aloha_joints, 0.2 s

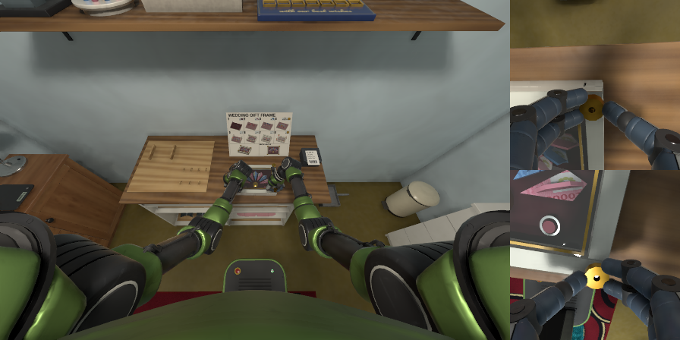R joints -5 17 65 36 -89 77, 560 -120 870, 1 -5 -100, 27 -96 5, 14, tips 0 -16 145, 12 15 146, -12 15 146. L joints -19 18 63 -37 -90 -75, 562 119 869, -1 -5 -100, 13 99 -5, 15, tips 0 16 144, 12 -16 145, -12 -18 146. Torso joints 794. Base. Head 0 57. Camera 128 0 1786, 53 0 -85, 0 -100 0
[-0.338, 0.317, 1.100, -0.638, -1.565, -1.308, 0.12, 0.000, 0.016, 0.144, 0.012, -0.016, 0.145, -0.012, -0.018, 0.146, -0.093, 0.304, 1.126, 0.631, -1.558, 1.337, 0.11, 0.000, -0.016, 0.145, 0.012, 0.015, 0.146, -0.012, 0.015, 0.146, 0.794, 0.000, 0.000, 0.000, -0.002, 1.001]

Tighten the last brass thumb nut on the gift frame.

[-0.334, 0.207, 1.251, -0.647, -1.218, -1.829, 0.00, 0.000, 0.007, 0.141, 0.012, -0.007, 0.142, -0.012, -0.007, 0.142, -0.099, 0.191, 1.275, 0.625, -1.202, 1.866, 0.00, 0.000, -0.005, 0.141, 0.012, 0.007, 0.143, -0.012, 0.007, 0.144, 0.794, 0.000, 0.000, 0.000, -0.001, 1.001]
